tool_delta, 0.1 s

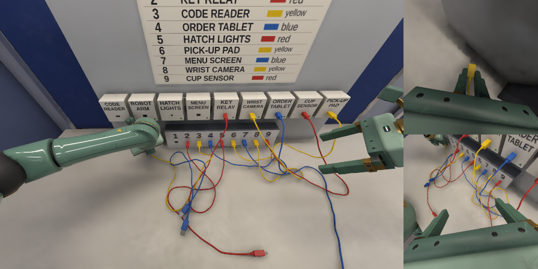R 307 287 237, -55 77 32, 51 0 86, 108. L -226 475 408, -30 84 46, 83 0 55, 16. Base. Head -3 44. Camera 499, 0 70 72, 100 0 0

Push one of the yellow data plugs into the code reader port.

R500500500 L496492485499500501485 B500500500
